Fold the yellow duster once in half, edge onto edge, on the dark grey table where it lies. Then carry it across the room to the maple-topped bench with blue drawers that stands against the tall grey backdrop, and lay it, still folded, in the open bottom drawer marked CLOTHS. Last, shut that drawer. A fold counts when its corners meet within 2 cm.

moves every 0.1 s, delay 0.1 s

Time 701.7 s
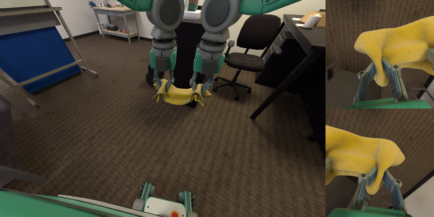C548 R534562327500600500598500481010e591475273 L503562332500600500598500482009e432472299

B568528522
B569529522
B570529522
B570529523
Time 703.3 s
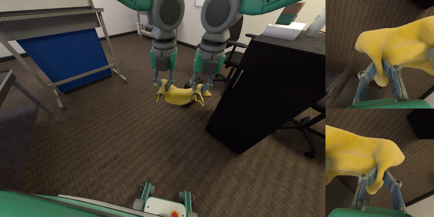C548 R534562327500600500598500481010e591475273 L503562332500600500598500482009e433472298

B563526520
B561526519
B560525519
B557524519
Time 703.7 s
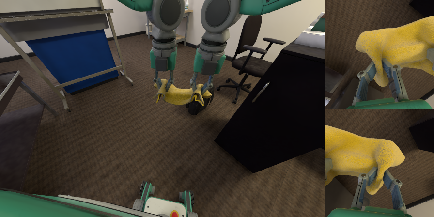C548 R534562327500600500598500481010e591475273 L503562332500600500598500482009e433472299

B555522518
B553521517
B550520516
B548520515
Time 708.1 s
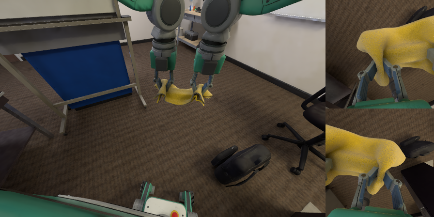C548 R534562327500600500598500481010e591475273 L503562332500600500598500482009e433472299

B572488507
B572487508
B574487508
B574487507
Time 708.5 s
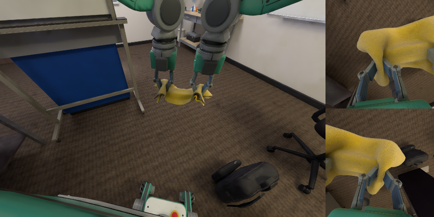C548 R534562327500600500598500481010e591475273 L503562332500600500598500482009e433472299

B575487507
B576487508
B577487508
B576486508
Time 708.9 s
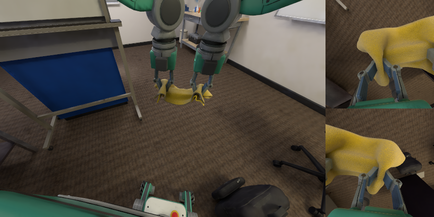C548 R534562327500600500598500481010e591475273 L503562332500600500598500482009e433472299

B576486508
B576487508
B576487508
B575487508
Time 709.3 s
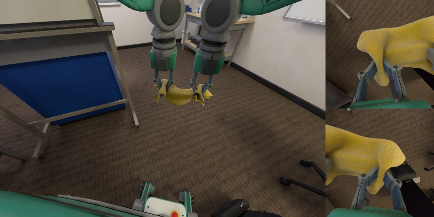C548 R534562327500600500598500481010e591475273 L503562332500600500598500482009e433472299

B575487508
B574487507
B573487507
B572487507
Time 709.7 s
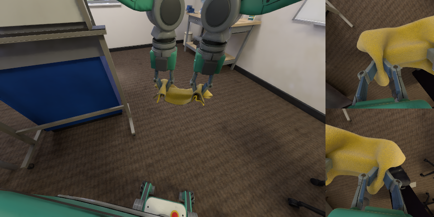C548 R534562327500600500598500481010e591475273 L503562332500600500598500482009e433472299

B571487507
B570487507
B568488507
B566489507
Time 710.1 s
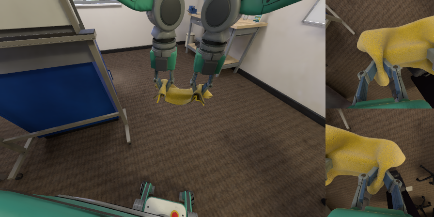C548 R534562327500600500598500481010e591475273 L503562332500600500598500482009e433472299

B564489507
B563489507
B560489506
B558490506
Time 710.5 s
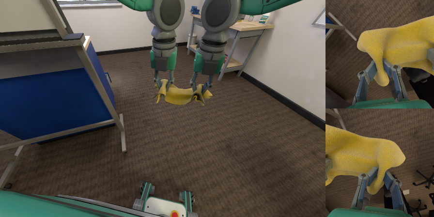C548 R534562327500600500598500481010e591475273 L503562332500600500598500482009e433472299

B556490506
B554490505
B551491505
B548492505
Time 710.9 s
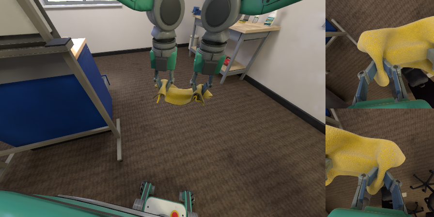C548 R534562327500600500598500481010e591475273 L503562332500600500598500482009e433472299

B545492505
B542492504
B540493504
B537493504
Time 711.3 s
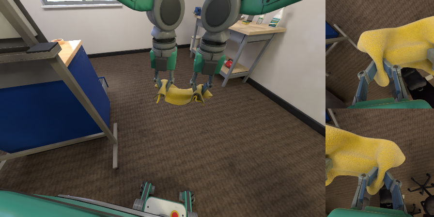C548 R534562327500600500598500481010e591475273 L503562332500600500598500482009e433472298

B533494504
B530494503
B527495502
B524496502
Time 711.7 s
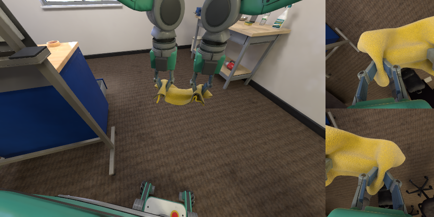C548 R534562327500600500598500481010e591475273 L503562332500600500598500482009e433472298

B520497502
B517497502
B514497502
B510498501
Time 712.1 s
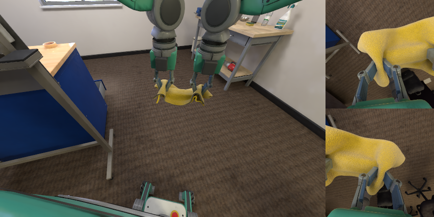C548 R534562327500600500598500481010e591475273 L503562332500600500598500482009e433472298

B506499501
hold
hold
hold
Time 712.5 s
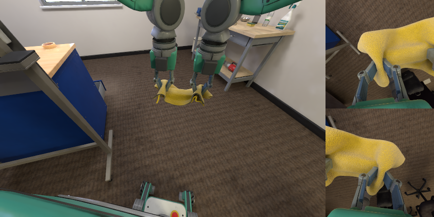C548 R534562327500600500598500481010e591475273 L503562332500600500598500482009e433472298

hold
hold
B501500500
B504500501
